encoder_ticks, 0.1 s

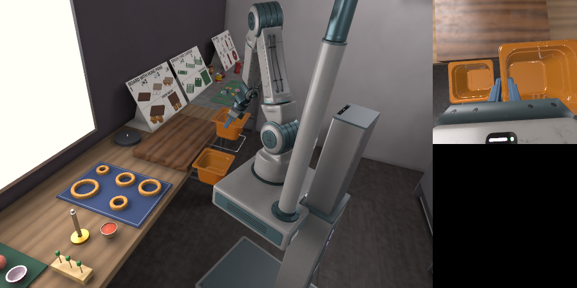R joints 14 22 -23 139 83 25 -133, 418 -168 165, 39 8 -92, 33 -94 6, 14. Torso joints 580. Base. Camera -286 795 833, 52 -66 -55, -76 -65 7
2205,2296,1788,3627,2993,2331,540,14,580,0,0,2048

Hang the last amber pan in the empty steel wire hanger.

2204,2298,1790,3629,3004,2325,530,0,580,0,0,2048
